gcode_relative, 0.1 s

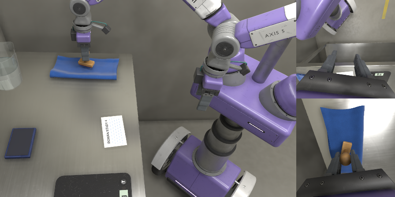R 323 -592 78, 0 0 -100, 68 74 0, 29. L 289 -90 181, 0 -1 -100, 84 55 0, 52. Camera 843 63 762, -56 -35 -75, -63 77 11

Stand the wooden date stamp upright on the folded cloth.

T1 G91 G1 X0.4 Y-0.3 Z-5.2 A0.0 B0.0 C0.0 S0.4
